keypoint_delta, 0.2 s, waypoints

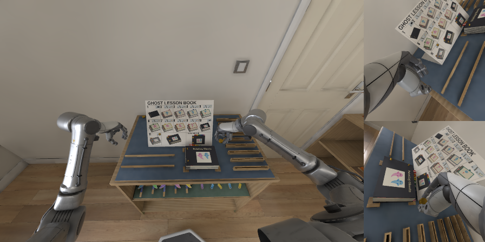R 229 559 455, 0 100 1, -86 0 51, 10, tips 15 32 134, 16 67 135, 7 48 67, -11 46 60. L -335 511 421, 0 100 0, -51 0 -86, 33, tips 15 -26 134, 26 -75 135, 7 -75 136, -11 -43 71. Base. Head -12 41. Camera 1465, 0 66 75, 100 0 0

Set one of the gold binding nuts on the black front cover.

R461495484491500504507500492t500515496i502486496m500500500r500499501 L500500500498501496502500504t500500500i500500500m500500500r500500500 B500500500
